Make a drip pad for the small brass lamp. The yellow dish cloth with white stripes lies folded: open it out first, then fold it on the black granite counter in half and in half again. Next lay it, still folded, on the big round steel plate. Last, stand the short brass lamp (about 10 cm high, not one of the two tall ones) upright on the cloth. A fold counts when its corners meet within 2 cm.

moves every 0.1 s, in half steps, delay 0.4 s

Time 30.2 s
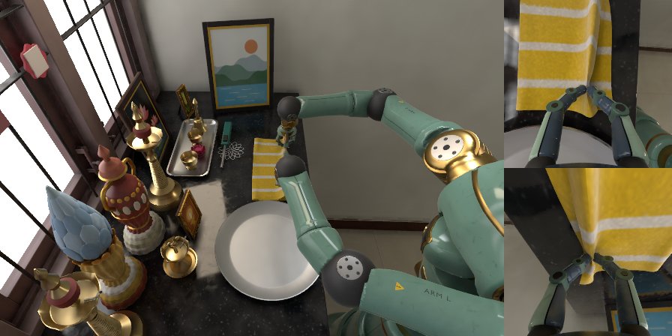C546 R523656426502597525400501504000t500498598i500509598e585613417 L519652379505587549600497496000t500504598i500494599e536613297

Rt500509495i500486494
Rt500502497i500492496
Rt500490499i500503498
Rt500484499i500510499
Rt500484499i500512499
Ri500509500
Rt500497500i500504500
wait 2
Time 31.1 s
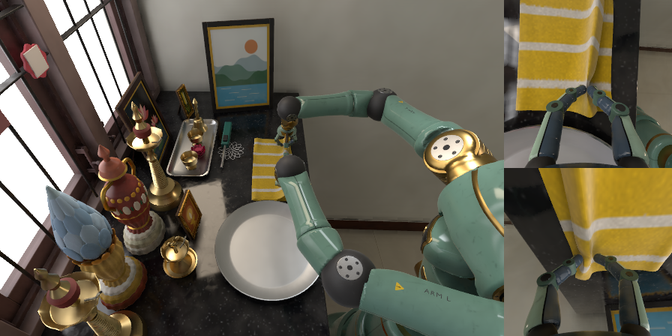C546 R523656426502597525400501504016t500486597i500513597e585613417 L519652379505587549600497496000t500504598i500494599e536613297

hold
R504498489 L500490497
R505500482 L497482497
R506502479 L496480495
R504500478 L497482497
L499488496
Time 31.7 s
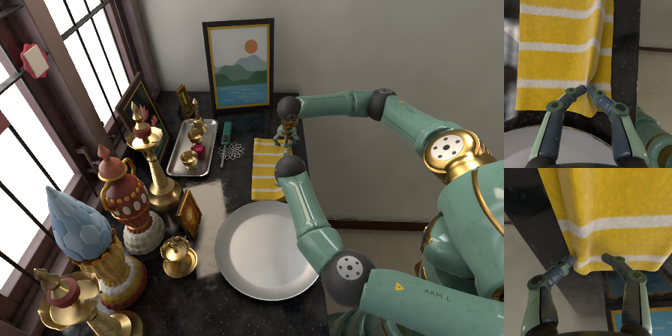C546 R523656426502597525400501504028t500481597i500519597e585613417 L519652379505587549600497496000t500504598i500494599e536613297

R503498492
L503498497
hold
Rt500506500i500495500 L503498497
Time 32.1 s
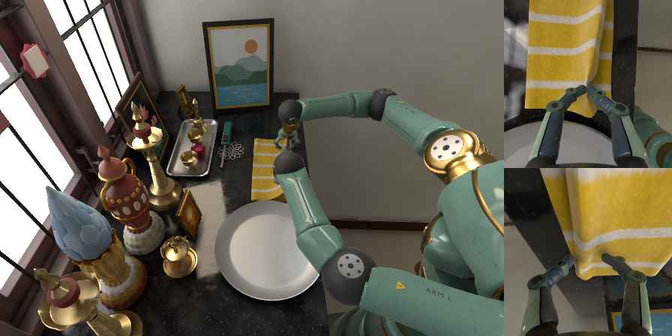C546 R523656422502597525400501504028t500481597i500519597e586613417 L518649379505587549600497496000t500504598i500494599e536611298

hold
Rt500506500i500495500
Rt500506500i500495500
Rt500506500i500495500
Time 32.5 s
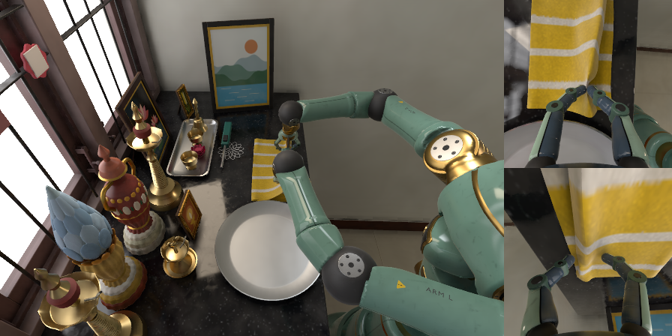C546 R523656422502597525400501504027t500481597i500519597e586613417 L518648379505587549600497496000t500504598i500494599e536611298

Rt500506500i500495500
Rt500506500i500494500
Rt500506500i500494500
Rt500506500i500494500
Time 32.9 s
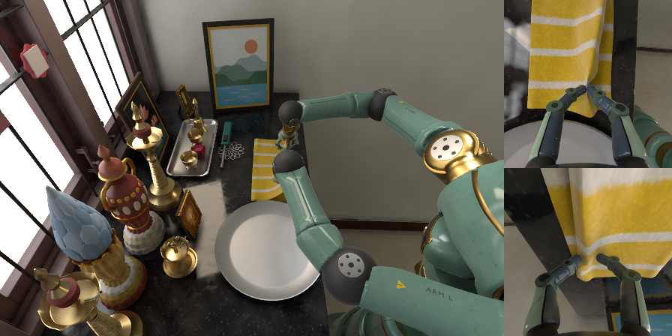C546 R523656422502597525400501504013t500489597i500513597e586613417 L518648379505587549600497496000t500504598i500494599e536611298

Rt500506500i500494500
Rt500506499i500492499
Ri500491498
Rt500507497i500491496
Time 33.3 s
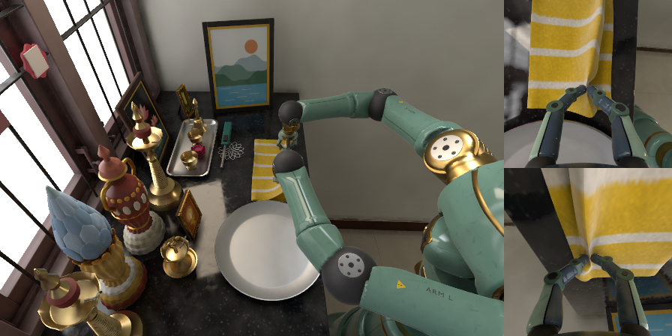C546 R523656422502597525400501504000t500496597i500507597e586613417 L518648379505587549600497496000t500504598i500494599e536611298

Rt500512494i500485493
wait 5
R494482500
R489466502
R486458502
R487462501
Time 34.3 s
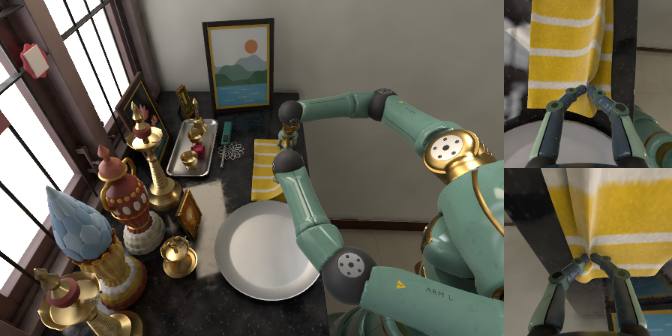C546 R523656422502597525400501504000t500497598i500507599e586613417 L518648379505587549600497496000t500504598i500494599e536611298

R492476499
hold
hold
hold
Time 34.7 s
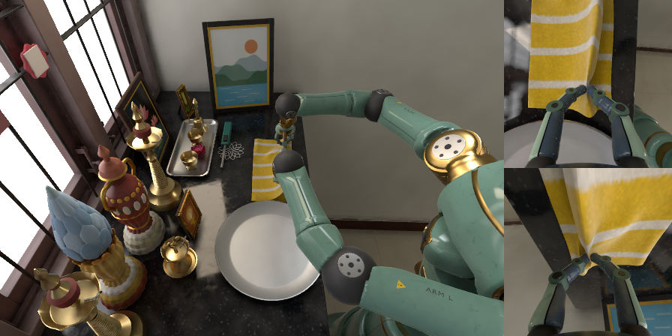C546 R521650422502597525400501504000t500497598i500507599e583613416 L518648379505587549600497496000t500504598i500494599e536611298

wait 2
R495484497501500510500 L493482498501500513500
R485466498501500520500 L483466496503500524500
R476454497502500527500 L478456496504500531500
R473450497502500530500 L473450497502500536500
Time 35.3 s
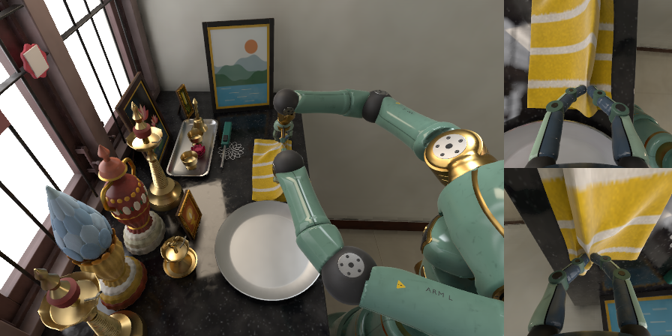C546 R520648423502597525400501504000t500497598i500507599e582613416 L518648379505587549600497496000t500504598i500494599e536611298

R472448498501500531500 L472448498502500538500
R470448499501500531500 L472448498502500538500
R470448499504500531500 L472448498502500538500
R470448497504500531500 L472450498503500540500
